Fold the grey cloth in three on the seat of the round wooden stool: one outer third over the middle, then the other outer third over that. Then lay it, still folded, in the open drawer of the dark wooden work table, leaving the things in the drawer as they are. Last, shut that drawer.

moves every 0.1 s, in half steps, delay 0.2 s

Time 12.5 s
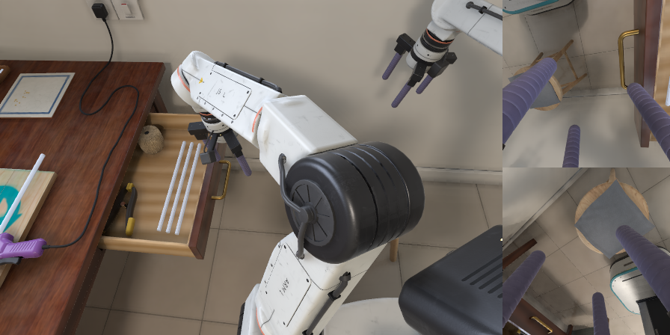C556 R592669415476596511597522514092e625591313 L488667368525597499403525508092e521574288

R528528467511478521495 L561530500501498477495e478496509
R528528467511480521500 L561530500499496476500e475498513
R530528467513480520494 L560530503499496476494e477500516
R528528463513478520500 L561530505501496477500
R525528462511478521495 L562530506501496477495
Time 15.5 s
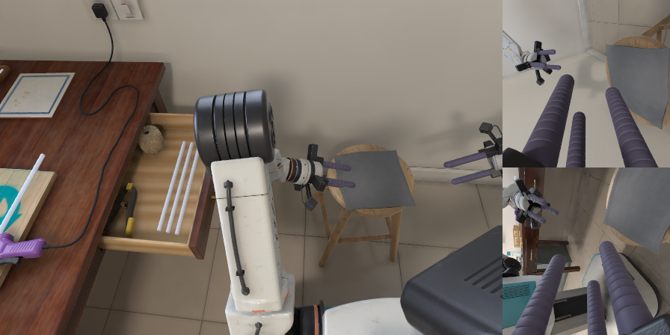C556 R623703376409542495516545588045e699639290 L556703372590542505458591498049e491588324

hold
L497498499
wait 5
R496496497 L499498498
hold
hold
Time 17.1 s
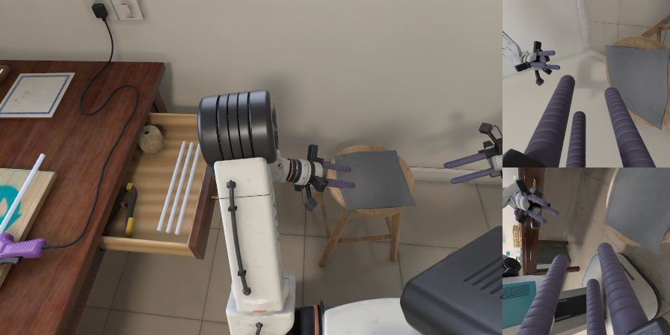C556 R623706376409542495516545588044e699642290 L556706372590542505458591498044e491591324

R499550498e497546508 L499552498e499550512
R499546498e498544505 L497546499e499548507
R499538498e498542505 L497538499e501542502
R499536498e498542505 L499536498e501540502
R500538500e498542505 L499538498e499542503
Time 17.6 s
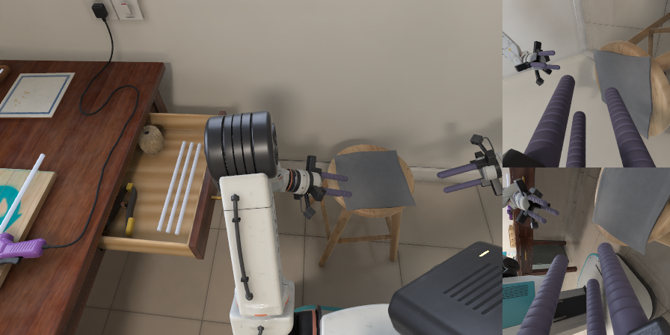C556 R623719376409542495516545588044e699653290 L556719372590542505458591498044e491603325

R498538501e498542505 L500540500e501542502
R497540499e498542505 L500540500e501544502
R499540498e498542505 L499540498e501544502
R499538498e499542503 L497540499e501542502
R499536498e499542503 L497538499e501542502
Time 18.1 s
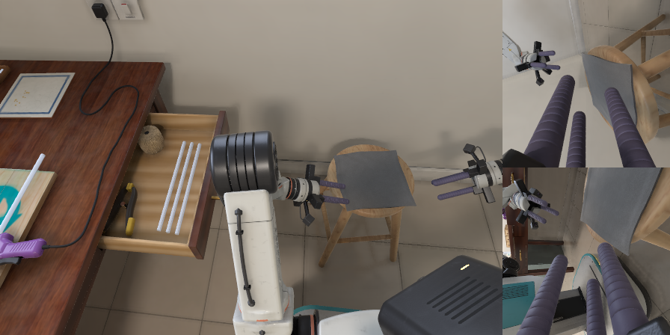C556 R623730376409542495516545588044e699665290 L556729372590542505458591498044e491615325

R499538498e497542504 L499538498e501542502
R499532498e499540503 L499532498e501538497
R497520499e498532501 L500522500e501530493
Re499518503
R499500498
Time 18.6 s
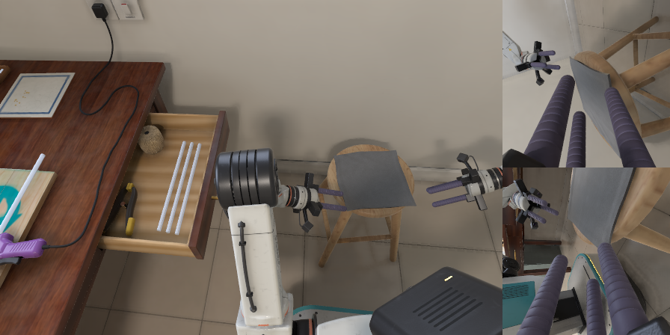C556 R623740376409542495516545588044e699675290 L556739372590542505458591498044e491625324

hold
hold
hold
hold
R497504499 L499504498
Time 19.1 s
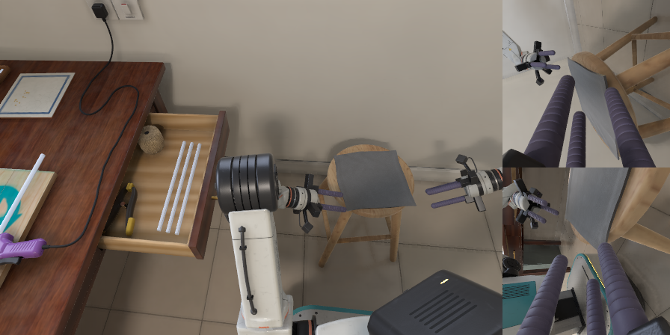C556 R623740376409542495516545588044e699676289 L556740372590542505458591498044e491625324

R496508500 L502508499
R496510500 L502508499
R495508498 L502508499
R496508497 L502508499
R497510499 L503508501
R496510500 L503508501
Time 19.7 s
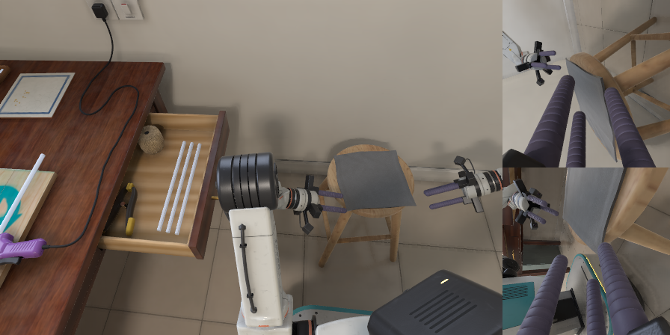C556 R622743376409542495516545588044e699677290 L556742372590542505458591498044e491627326

R495508498 L504510498
R495508498 L504508498
R493508499 L504506500
R493508499499500498500 L504506500
R493508499 L504508500
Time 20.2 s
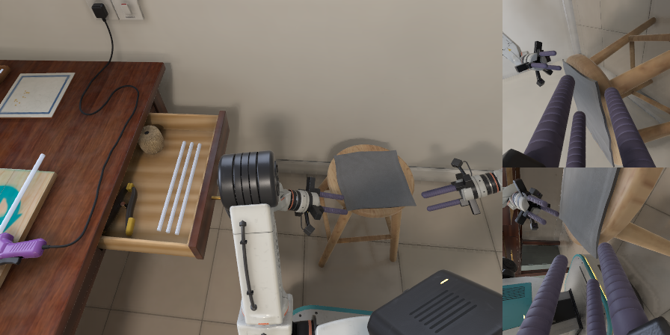C556 R621746376409542495516545588044e699678292 L558745372590542505458591498044e491628328

R495508498 L504508500
R493506499 L506508499
R493506499 L506506499
R493506499 L506504499e512506505
R493506499 L506504499
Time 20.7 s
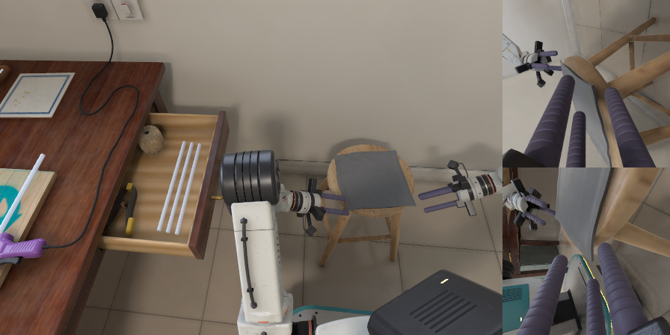C556 R619749376410542495517545588044e698678293 L560747372590542505458591498044e492630330

R491506500 L507506501
R489504501500500500500 L507504501500498500500
R488504499 L507504501
R490502498 L506504499
R488502499 L506504499
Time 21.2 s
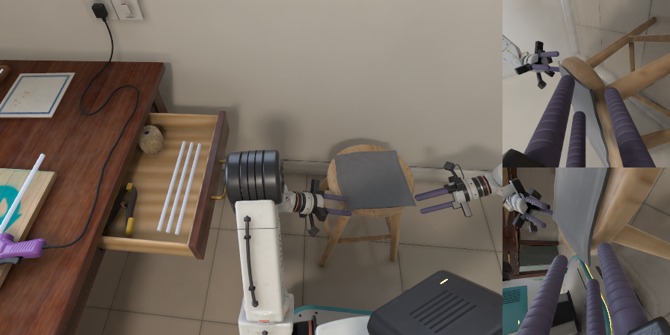C556 R617751376410542495516545588044e698679295 L562749372590543505458590497044e494631331

R488502499 L509502500
R488502499 L510500502
R488500499 L510500502
R487498497 L510500502
R487498497 L510498502
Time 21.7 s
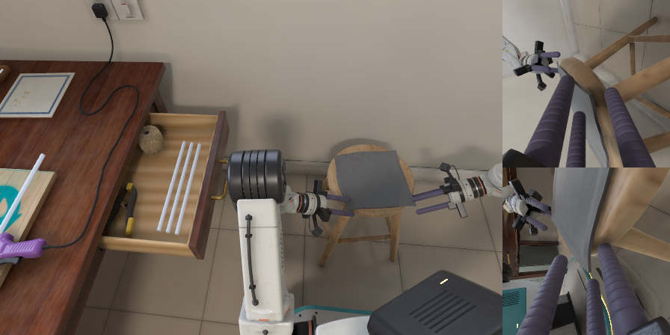C556 R614752376410542495516546588044e697679296 L564750372590543505458590497044e495632332

R488498499 L507498501
R488496499 L507496501
R487496500 L510496502
R487494500 L510496502
R488494499 L509496500
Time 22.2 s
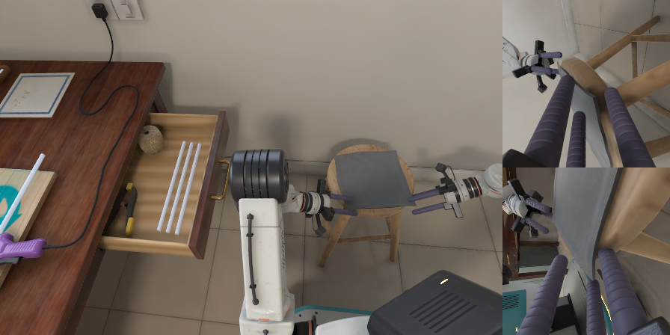C556 R611751376410542495517545588044e696678297 L567750373590543505457590497044e496632333

R490496498 L506496499
hold
hold
hold
R500496500500500500495 L497498499500500500495e508502503
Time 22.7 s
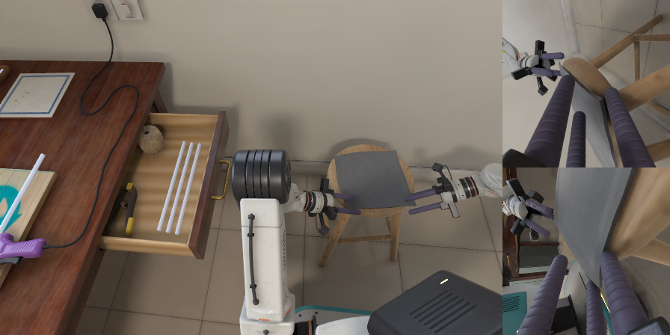C556 R609751376410542495516545588044e696678297 L569749373590543505457590497044e497632332

R503494501500500500488 L496496500500500500488
R503492501 L496494500
R502490499500500500493 L496494500502500499481
R502490499 L497492499
R502490499500500500494 L497492499502500499494
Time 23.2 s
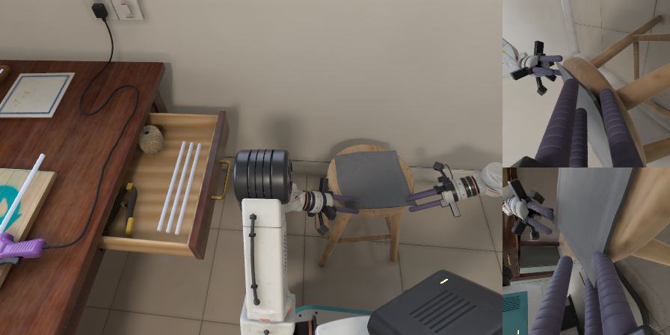C556 R610750376409542495516546587025e696678297 L568749373590543505457590497025e498632332

R502494499 L496494500
R502494499500500500495 L496494502500500500495
R502494499
R501492502500500500496 L498494501499500498496
R499494503 L499494503
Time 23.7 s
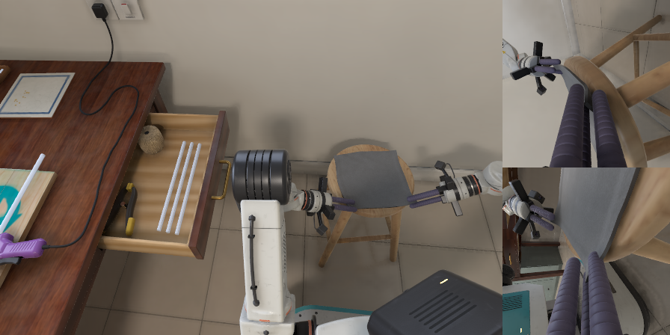C556 R611748376409542495516546587014e696677296 L567748373590543505457590497014e497631331

R496494502502500499495 L499496503502500499495
R498496501502500499495 L501500502502500499495
R500498500500500500495 L498502501500500500495
hold
hold
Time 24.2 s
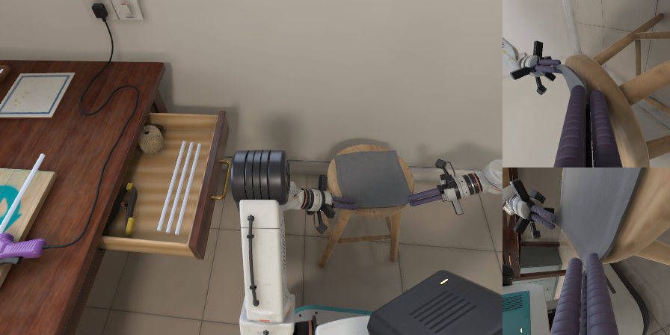C556 R611748377410542495516546587009e696677297 L567747374591542505458591498009e496631332

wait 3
R499496498496502500500 L500498500496496500500
R499492498490506498500 L500496500489494501500
R497488499483508498500 L499492498484492499500
R498488501477510499500 L499488498479490498500
R498488501472512499500 L498486501472488499500e497496495
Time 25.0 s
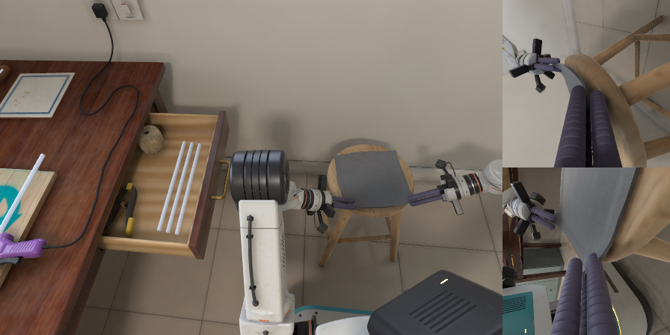C556 R611747377410543495520552583009e696675296 L567747374590543505458590489009e496631331

R499486503470514498500 L499486503470486498500e499496494
R499484503470516498500 L500486504470484498500e494496497
R497486504470514498500 L498486505468484499500e490498498
R498486505468514499500 L497486508468486499500e492498497
R500488509468514499500 L497486508470486498500e493500499
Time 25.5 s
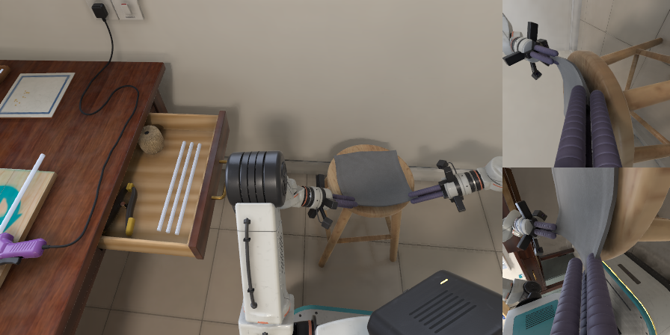C556 R610743378410543495531572562009e694671298 L567743375590543506463583458009e494629329

R500486509470516498500 L497486508470486498500e493500499
R498486510470516498500 L497486508470486498500e493500499
R498488510468514499500 L498488510469484496500e494502501
R498488510468514499500 L497488513470484498500
R497488511470514498500 L498488514468486499500
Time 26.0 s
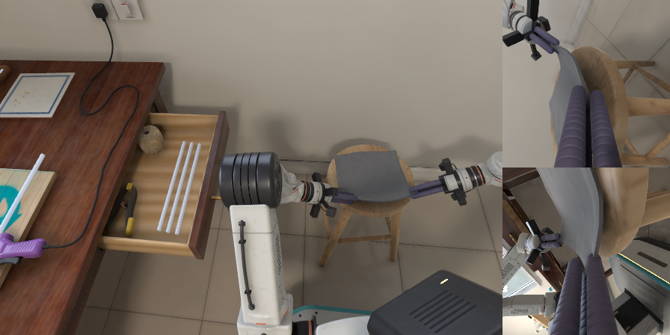C556 R611740381409542495539587532009e690667300 L567740378590543505473567431009e492628328

R497488513470514498500 L498488514468486499500
R498490514470516498500 L498492514470484498500
R498490514470516498500 L498492514470484498500e499506507
R498490517468514499500 L498492514469486496500e502506508
R499492516468514499500 L499492516470486498500
